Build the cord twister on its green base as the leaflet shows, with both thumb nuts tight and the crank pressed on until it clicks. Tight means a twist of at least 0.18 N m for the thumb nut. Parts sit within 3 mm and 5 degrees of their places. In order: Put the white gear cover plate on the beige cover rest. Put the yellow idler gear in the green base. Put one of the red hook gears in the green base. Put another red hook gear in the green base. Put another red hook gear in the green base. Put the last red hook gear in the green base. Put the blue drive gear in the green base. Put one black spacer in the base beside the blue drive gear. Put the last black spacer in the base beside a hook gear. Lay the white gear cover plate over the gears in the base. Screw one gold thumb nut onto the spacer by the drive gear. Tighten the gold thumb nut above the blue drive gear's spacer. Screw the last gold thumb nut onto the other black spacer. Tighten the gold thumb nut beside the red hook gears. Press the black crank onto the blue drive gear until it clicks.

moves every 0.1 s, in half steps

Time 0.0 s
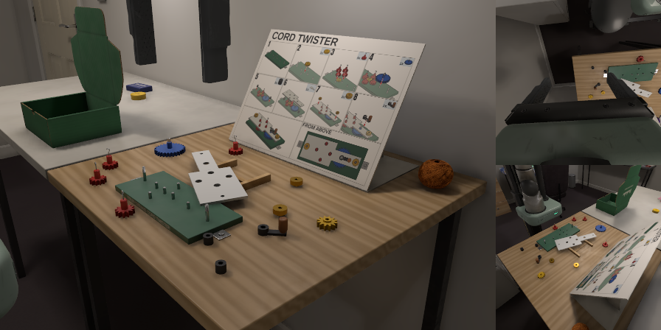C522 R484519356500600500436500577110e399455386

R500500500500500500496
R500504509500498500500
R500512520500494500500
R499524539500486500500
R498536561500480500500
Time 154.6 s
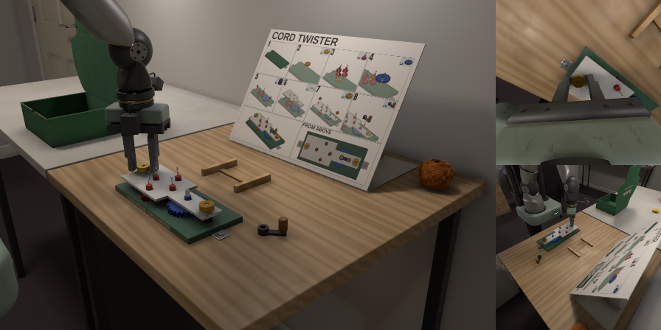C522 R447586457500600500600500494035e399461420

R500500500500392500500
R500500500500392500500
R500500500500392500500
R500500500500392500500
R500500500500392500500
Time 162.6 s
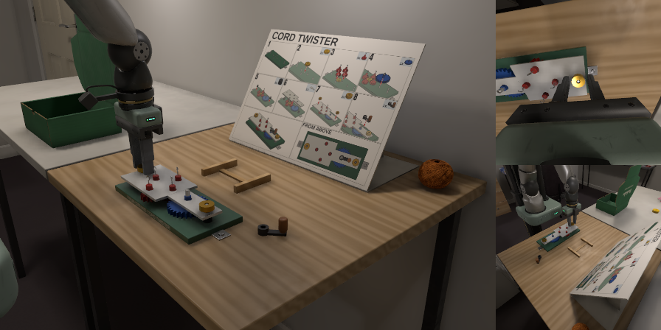C522 R447586457500600501431500572035e406460413

R500500500499392502500
R500500500500392500500
R500500500500392500500
R498500499500392500500
R500500500500392500500
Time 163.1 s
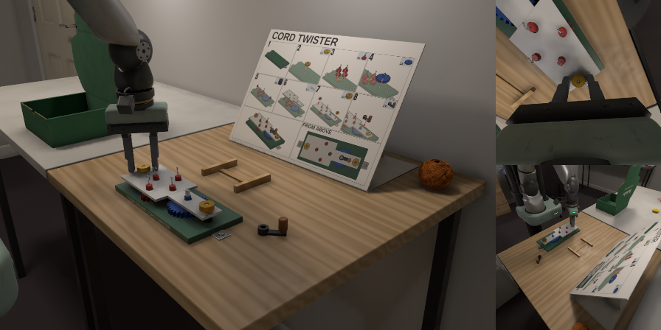C522 R447586457500600500403500476035e409460410

R500500500500394500500
R500500500500394500500
R500500500500392500500
R500500500500392500500
R502500501500392500500
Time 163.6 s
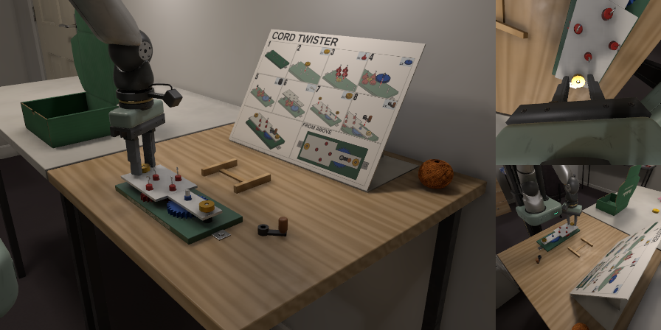C522 R447586457499600500471499404035e413461407

R500500500500392500500
R500500500500400500500
R500500500500438500500
hold
R500500500502498501500
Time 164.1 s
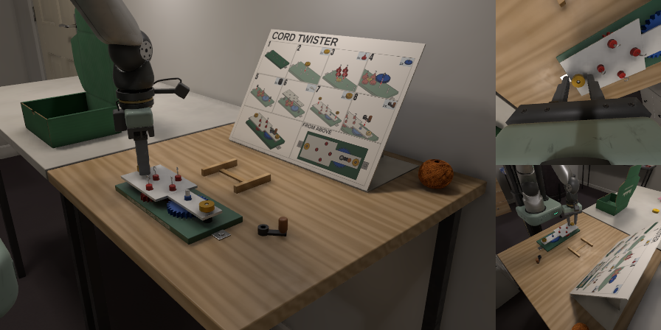C522 R448586457500600499529499404035e416461404

R500500500502500501465
hold
hold
hold
R500500500500508500500
R500500500500548500500
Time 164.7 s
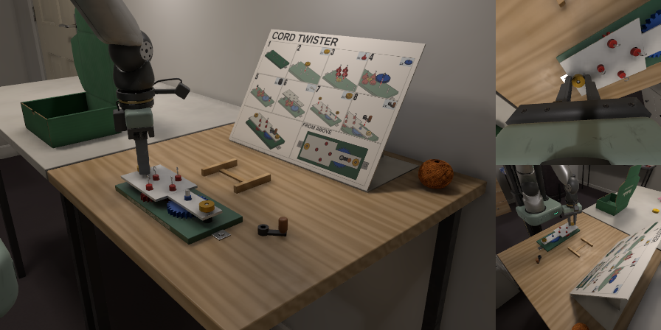C522 R448586457499600500527500404025e416461404

R500500500500588500500
R500500500500604500500
R500502500500606500500
R500502500500608500500
R500502500500608500500
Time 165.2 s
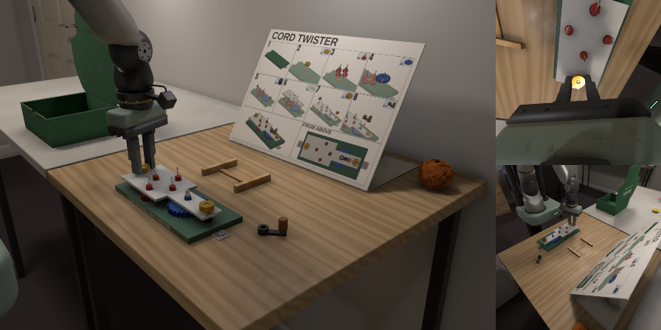C522 R448586457500600500446500416025e412461407

R500502500500608500500
R500502500500608500500
R500502500500608500500
R500502500500608500500
R500502500500608500500
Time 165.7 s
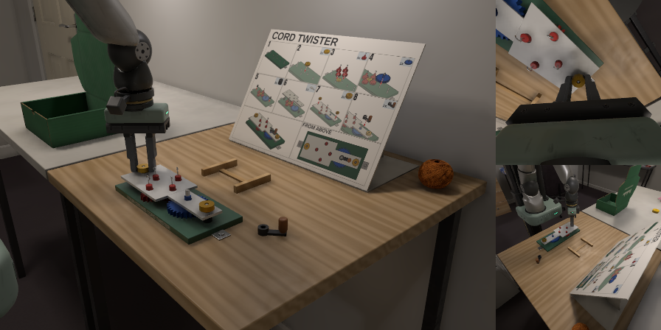C522 R447586457500600501400500505025e408460411

R500502500500606500500
R500502500500608500500
R500502500500608500500
R500502500500608500500
R502502501500608500500
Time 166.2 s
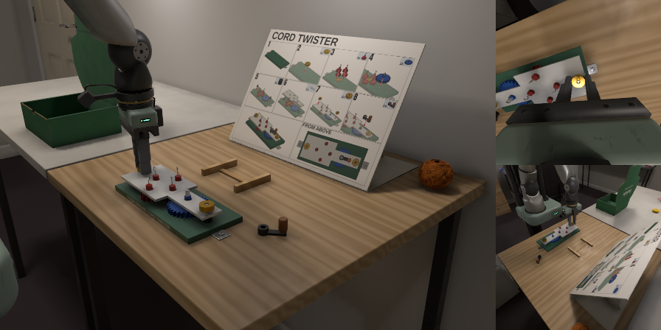C522 R447586457501600500453500588025e405460414

R502502501500608500500
R502502501500608500500
R502502501500608500500
R500502500500608500500
R500502500500608500500
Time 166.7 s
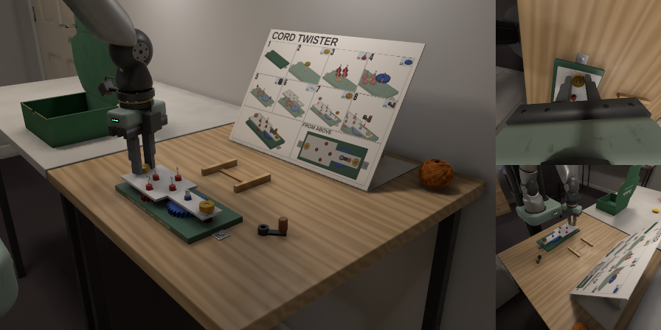C522 R447586457500600500560500580026e402460417

R500502500500608500500
R500500500500598500500
R500500500501586498500
R500500500501572498500
R500500500500558500500
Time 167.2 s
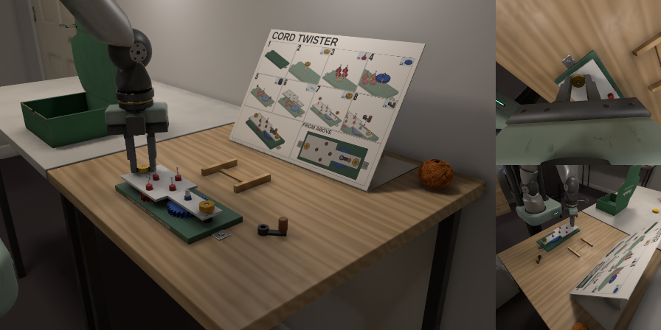C522 R447586457500600500600500506026e399461420

R500500500500534500500
R500500500500512500500
hold
hold
R500500500500526500500
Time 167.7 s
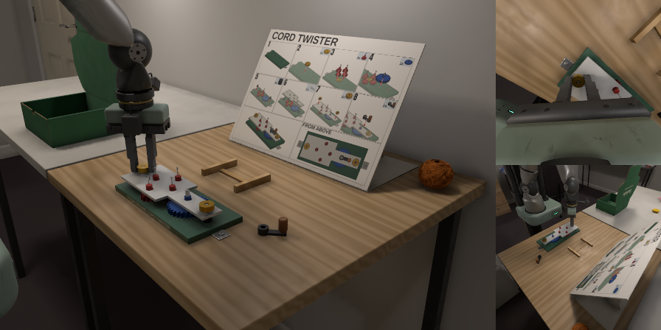C522 R447586457500600500600500491025e399461420

R500500500500550500500
R500500500500536500500
R500500500500514500500
hold
hold
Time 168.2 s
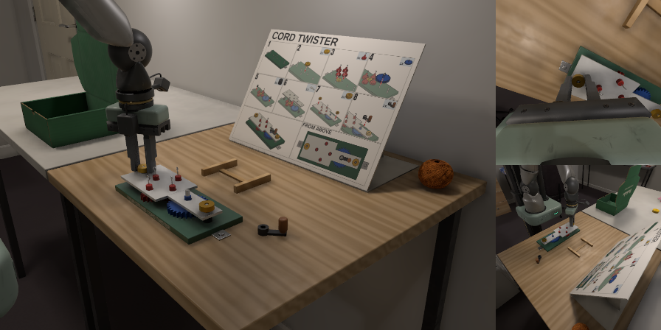C522 R447586457500600500594500467025e398461421

R500500500500520500500
R500500500500536500500
R500500500500526500500
R500500500500510500500
hold
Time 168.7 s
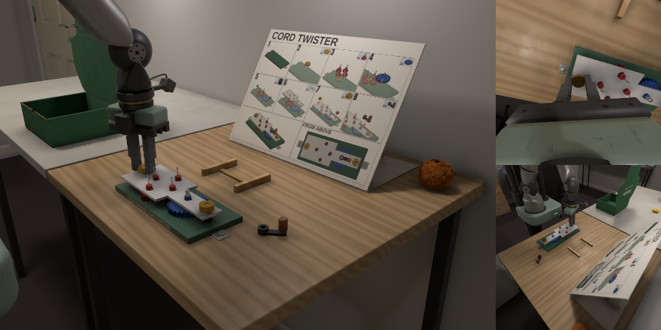C522 R448586457500600500587500452025e397461422

hold
R500500500500512500500
R500500500500522500500
R500500500500518500500
hold
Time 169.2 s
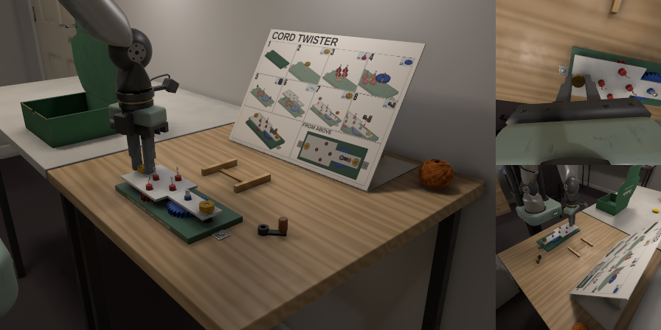C522 R448586457500600500582500443025e396461422

hold
R500500500500502500514
R500500500500502500509
hold
R500500500500500500500
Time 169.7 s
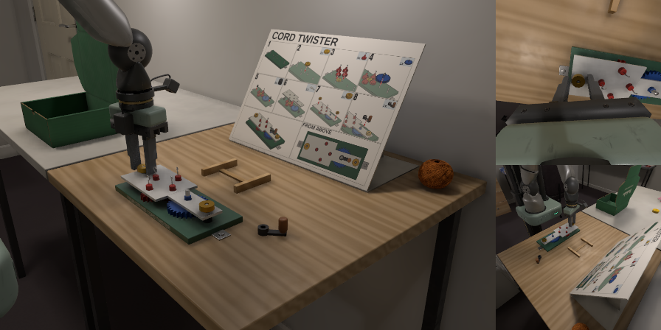C522 R448586457500600500582500442034e396461423

R500498500
R500486500
R503468499500496500500
R509446491500478500500
R521432483500456500500
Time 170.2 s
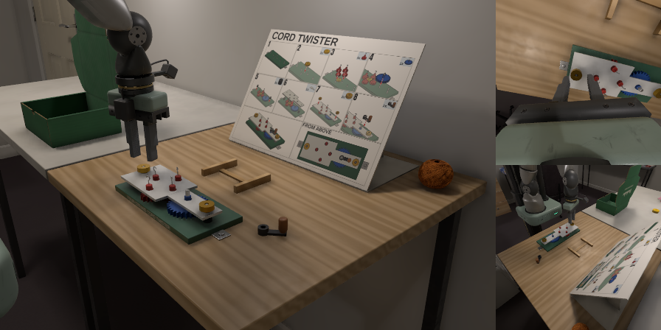C522 R449577456500600500588500453034e395459417

R545444461500440500500
R567466445499428502500
R578488437499424502500
R581504434498422499500
R580514432499422497500
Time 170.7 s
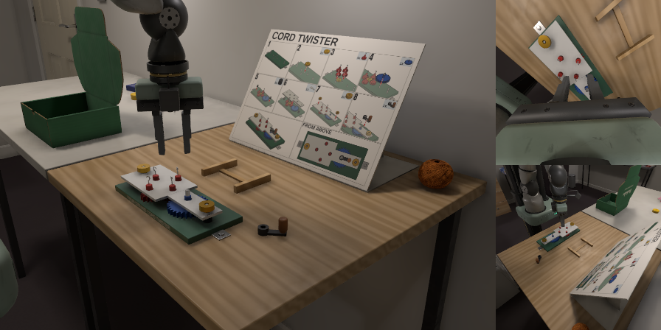C522 R466571442500600500599500513034e401458411

R580518433500424500500
R580520433500422500500
R581524436500422500500
R580524433500422500500
R578522433500422500500
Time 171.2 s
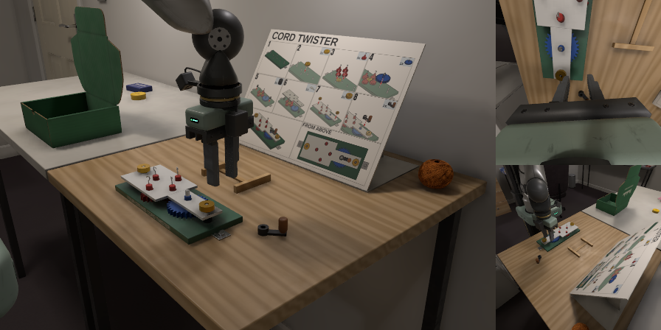C522 R489577423500600500564500577034e418464412

R573520437501426498500
R568516444501432498500
R551510457499450497500
R531504472498468499500
R514500489500484500500
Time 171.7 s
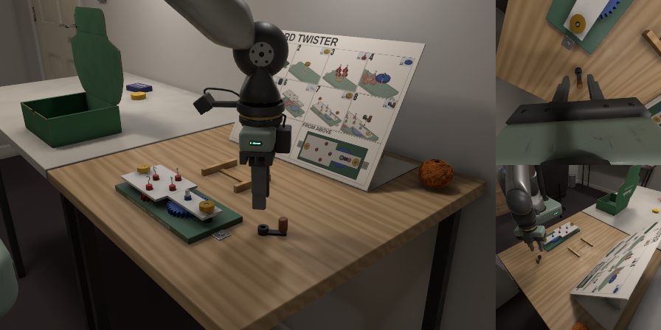C522 R504581410500600500515500599034e431469408

hold
hold
hold
R500514500
R500530500
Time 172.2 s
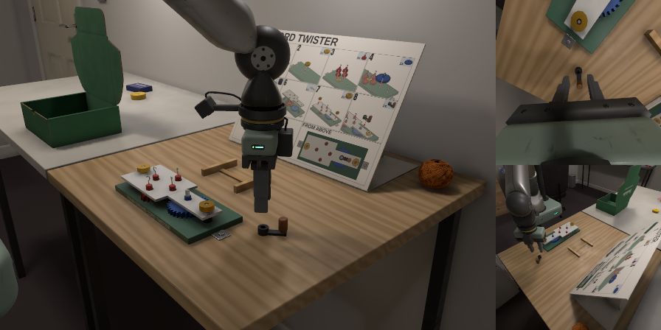C522 R505583410500600500513500599034e432470407

R500540500500502500500
R500542500
R500540500
R500532500
R499520502
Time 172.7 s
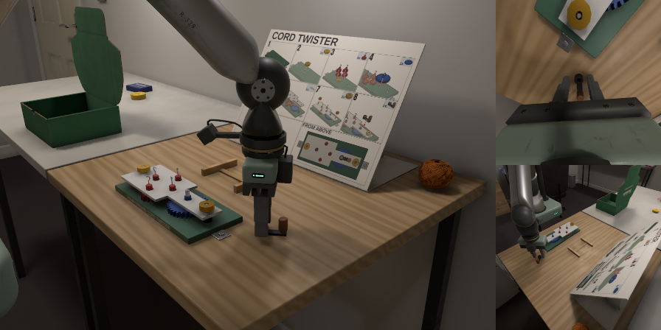C522 R505593410500600500514500599034e437474409

R499512502
hold
hold
R500500500500500500466
hold
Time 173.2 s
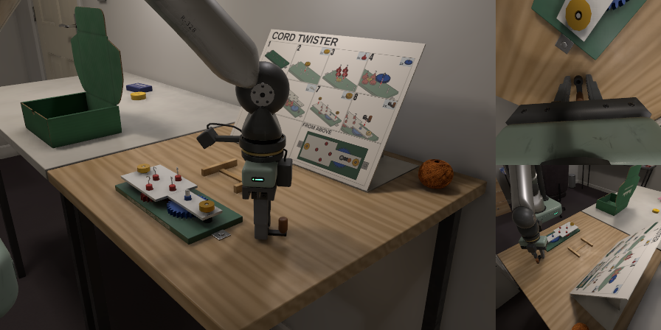C522 R505594410500600500514500599029e438475409

hold
hold
R501498498
R500488500
R500478500
R500464500
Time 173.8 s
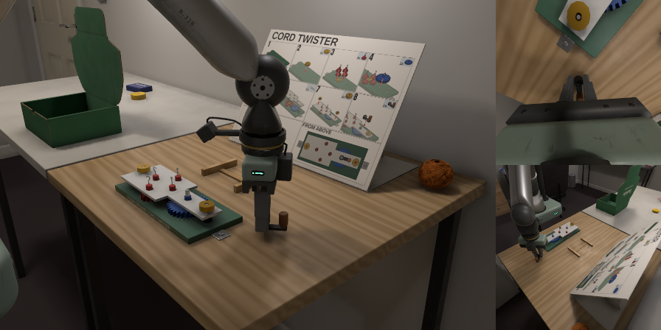C522 R505592410500600500514500599017e437474409

R500456500
R500460500
R500472500
R498486499
hold
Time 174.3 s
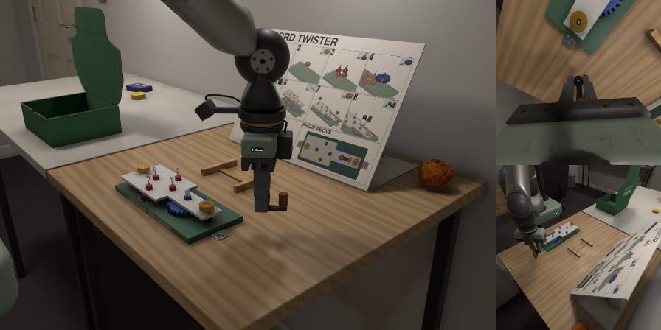C522 R505583410500600500514500599017e432470408

hold
hold
R493498506500506500500
R482496509500512500500
R467494518500522500500
R452490526500530500500
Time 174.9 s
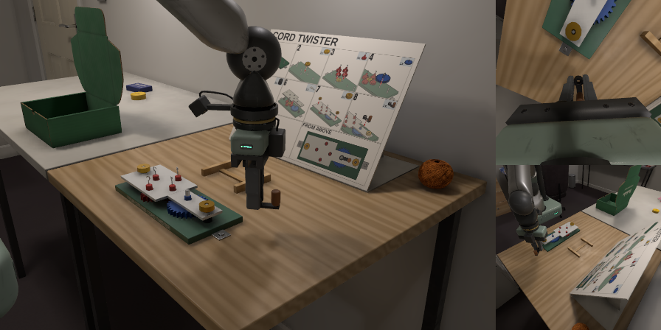C522 R501582412500600500524500597017e429469408

R444488531500534500500
R442488530500536500500
R443488533499538502500
R441488532499538502500
R441490532500536500500
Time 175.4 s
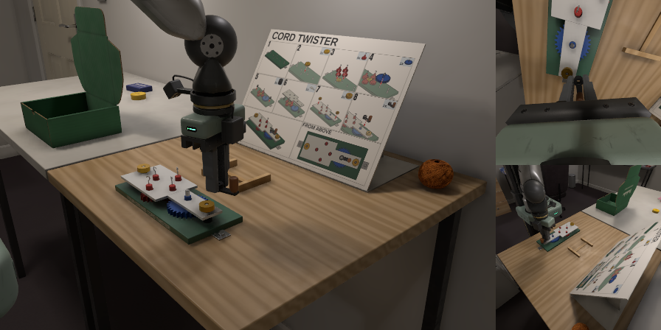C522 R485579421500600500556500583017e416463410

R442492530500536500500
R449498525500532500500
R459506521500526500500
R477514511499516502500
R494520504
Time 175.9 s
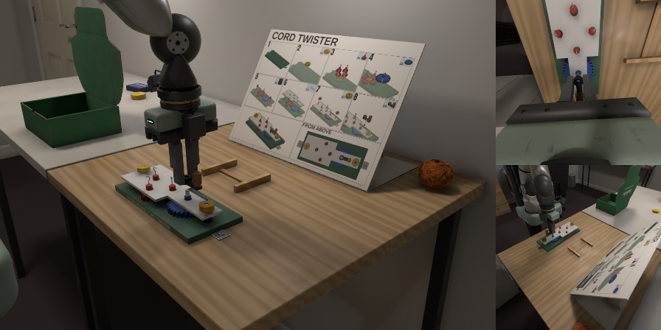C522 R473579427501600500575500566017e408460410

R500516500502502501500
hold
hold
hold
R502502501
R501506503
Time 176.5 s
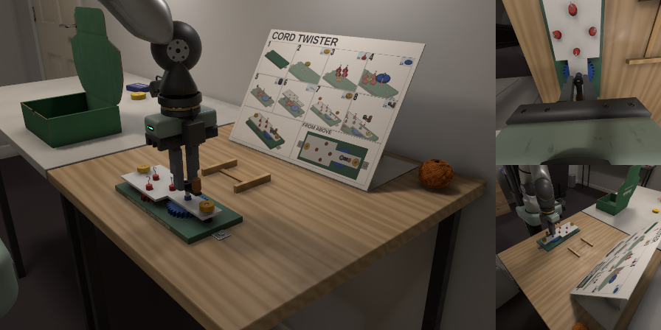C522 R473582427500600500576500565017e409461411

R501510503
R500512500
R500512500
R500516500
R500514500
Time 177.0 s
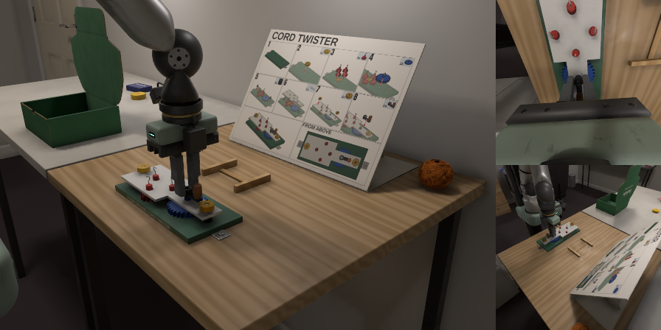C522 R473584427500600500576500565017e411461412

R500512500
R500512500
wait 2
R500506500
R500500500
R500496500
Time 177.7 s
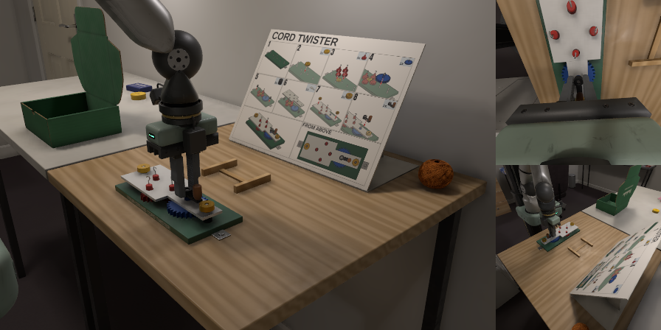C522 R473585427500600500576500565017e411462412

R500492500
hold
hold
hold
R500504500
R500508500500500500515
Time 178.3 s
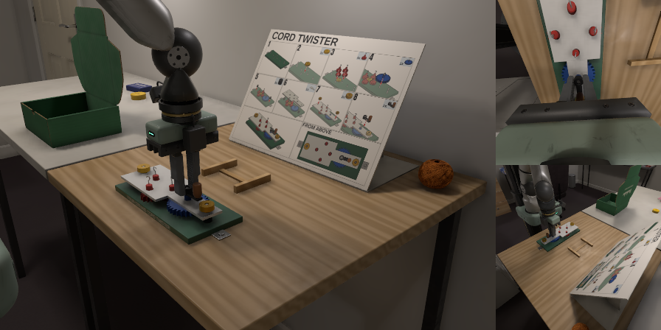C522 R473584427500600500576500565017e411461412

hold
hold
R500500500
R500498500
R500484500
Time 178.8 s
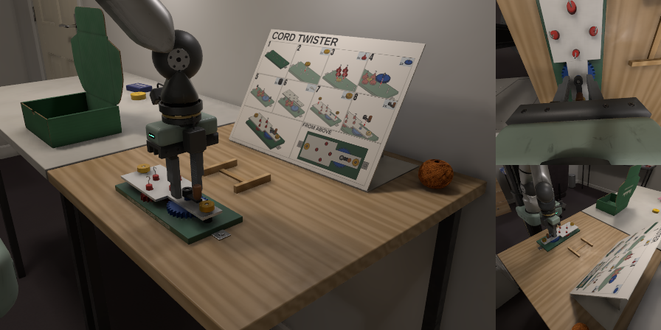C522 R473584427500600500576500565032e411461412

R500464500500500500540
R499442502500500500540
R499424502500500500540
R501416498498500499540
R503420499498500499534
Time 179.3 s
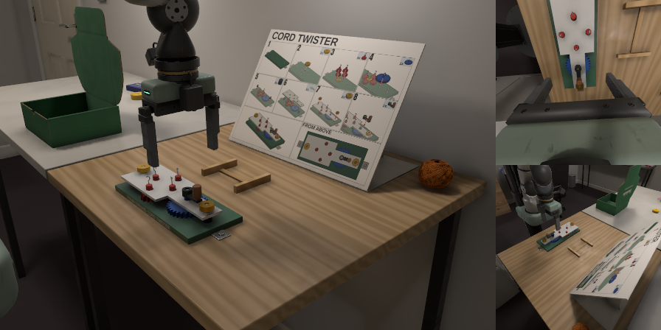C522 R473565427501600500576500565110e402457404

R500438500
R500458500
R500478500
hold
hold
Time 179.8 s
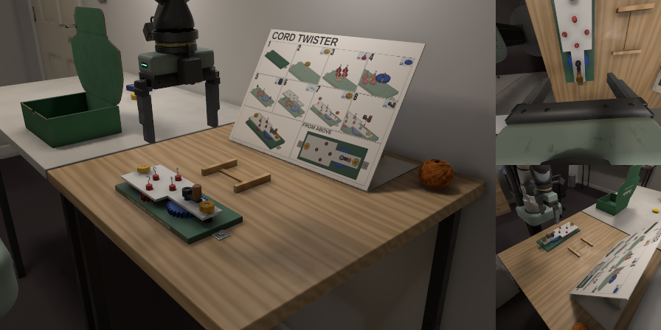C522 R473557427501600500576500564110e398456400

hold
hold
hold
hold
hold
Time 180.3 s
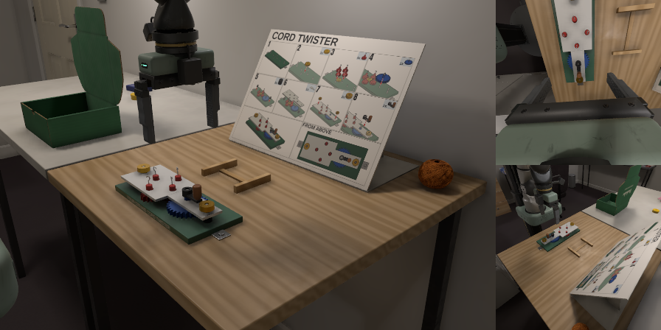C522 R473557427500600500576500565110e398456400

hold
hold
hold
hold
hold
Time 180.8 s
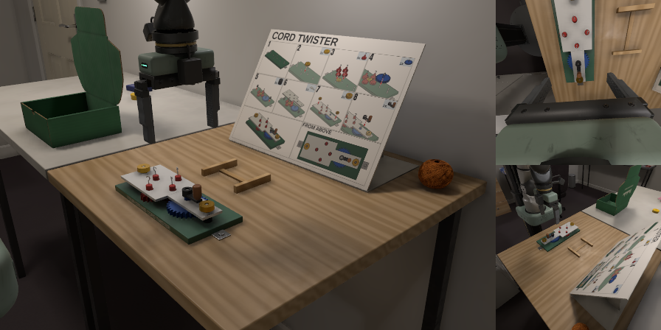C522 R473557427500600500576500565110e398456400

done
